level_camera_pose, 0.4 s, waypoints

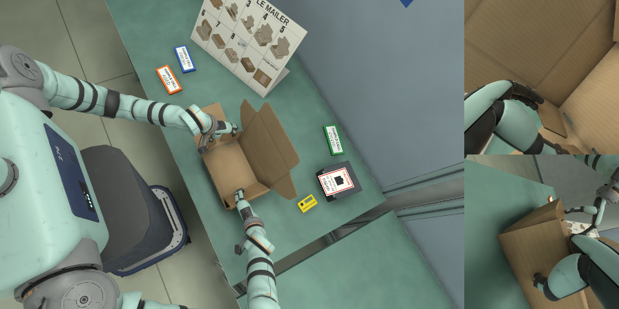R 165 936 148, 27 88 38, -50 -21 84, 35, tips 11 39 99, 19 90 103, 2 83 104. L 75 878 370, 1 100 1, -93 1 -37, 70, tips 12 2 104, 18 -80 105, 3 -80 105. Base. Camera 971, 12 94 33, 99 -12 0
R541734287527588538450479584035t500500500i500500500m500500500 L519719342501600501407501463070t500500500i500500500m500500500 B500500500

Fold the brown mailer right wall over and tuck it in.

R541735288526588540449478583017t507523485i501495501m500493501 L519720343500600501407501463071t501500500m500498500
